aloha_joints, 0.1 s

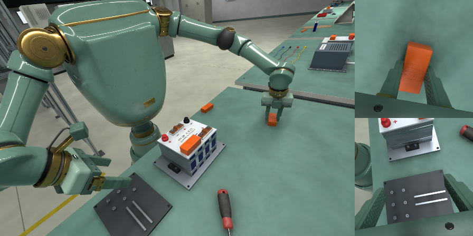R joints 10 46 5 114 133 -126 -18, 361 -289 196, 0 62 -79, 100 0 0, 90. L joints 70 36 -92 50 -117 77 -77, 552 363 23, 0 0 -100, 94 33 1, 33. Torso joints 404. Base. Camera 680 -335 504, -61 55 -57, 73 66 -15
[1.226, 0.632, -1.603, 0.873, -2.040, 1.342, -1.348, 0.30, 0.177, 0.798, 0.085, 1.994, 2.323, -2.208, -0.309, 0.82, 0.404, 0.000, 0.000, 0.000]

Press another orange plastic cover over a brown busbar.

[1.226, 0.629, -1.603, 0.868, -2.039, 1.342, -1.351, 0.21, 0.178, 0.798, 0.084, 1.994, 2.323, -2.208, -0.309, 0.82, 0.404, 0.000, 0.000, 0.000]
